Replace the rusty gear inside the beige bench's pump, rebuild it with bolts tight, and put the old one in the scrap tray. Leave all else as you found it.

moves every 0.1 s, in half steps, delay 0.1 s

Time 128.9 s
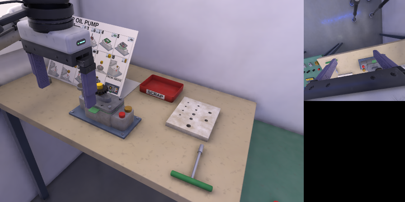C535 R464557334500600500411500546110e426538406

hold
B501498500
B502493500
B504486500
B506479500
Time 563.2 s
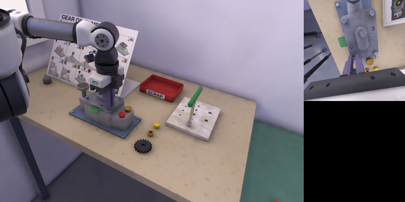C535 R473605389500600500546500589009e382542385

R500506500
hold
hold
hold
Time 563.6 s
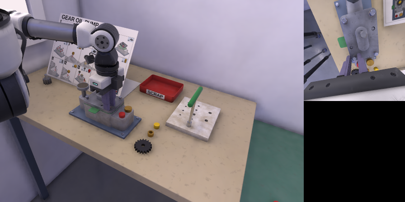C535 R473606389500600500546500589019e382542385

hold
R500494500
R503488501
R501480502501498502505
R498476504501498502510
R491478515
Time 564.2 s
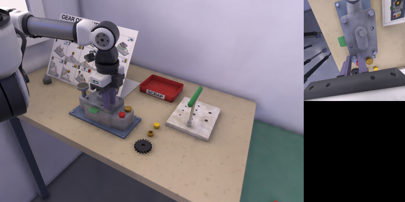C535 R473604389500600500546500589019e383541386

R485486528500500500519
R481494538
R479500542500500500511
R479504542
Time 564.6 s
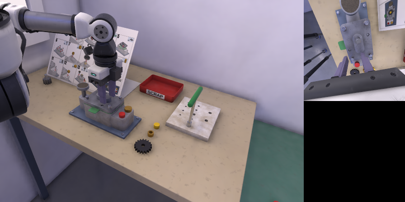C535 R470600394500600500545500589038e381539384

R480508536
R485514526
R492520514
R496520505
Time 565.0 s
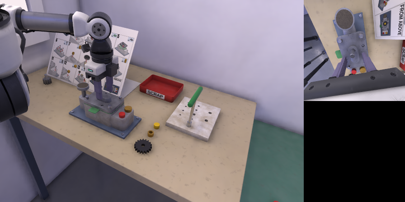C535 R466602402500600500545500589046e378540382

R497516502
R499510498
R500506500
R500506500
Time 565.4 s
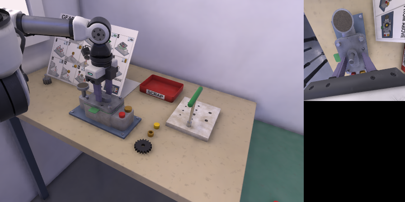C535 R466605402500600500545500589046e378542382

R500506500
hold
R500502500
R500502500
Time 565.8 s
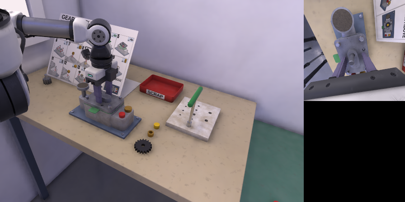C535 R466606402500600500545500589046e378542382

hold
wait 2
R500500500500500500460
R500500500500500500460
R500500500500500500460
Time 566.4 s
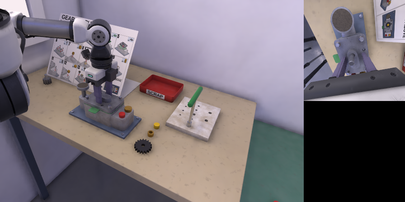C535 R466607402500600500545500589046e378542382

hold
R500500500500500500468
hold
hold
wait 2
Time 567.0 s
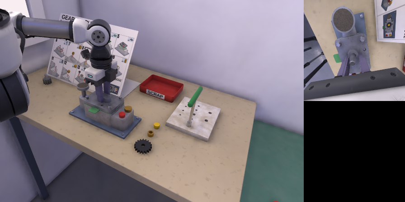C535 R465607402499600500545500589026e378542382

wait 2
R504498502
R504496502
R504494502
R504492502
R504490502
R503488501
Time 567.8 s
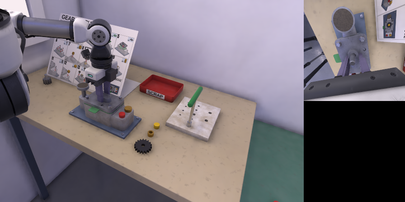C535 R465607402499600499545501589026e378542382

R503488501
R503488501
R503486501
R503482501e495502496
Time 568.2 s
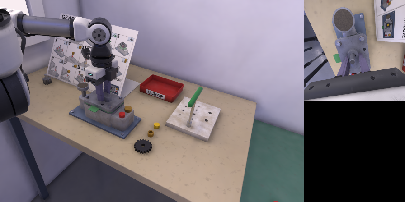C535 R465606402499600500545501589026e378541382

R502482499
hold
R500492500
hold
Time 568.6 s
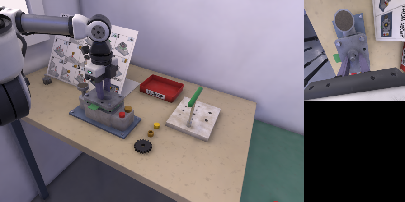C535 R466603402500600500545500589026e378541381

hold
R500498500
R500496500
R500492500
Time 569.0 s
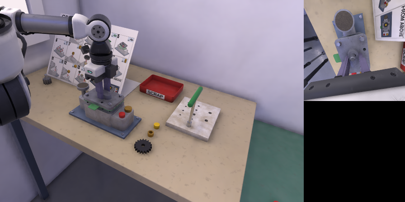C535 R466603402500600500545500589026e378541381

R500490500
R499488498
R499488498
R499484498
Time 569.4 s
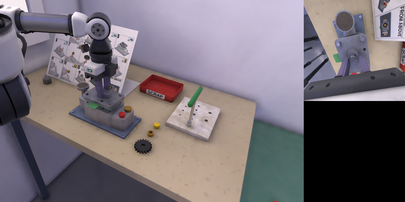C535 R466602402500600500545500589026e378541381

R500484500
R500484500
R500486500
R500488500
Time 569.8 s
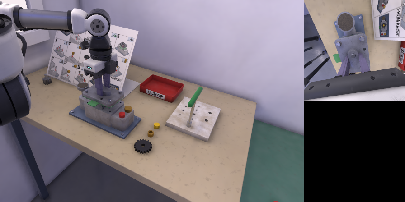C535 R466599402500600500545500589026e378539381

R500488500
R500488500
R500488500
R500488500
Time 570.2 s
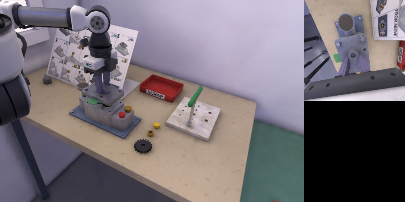C535 R466597402500600500545500589026e378538381

R500490500
hold
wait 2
R500494500
R500492500
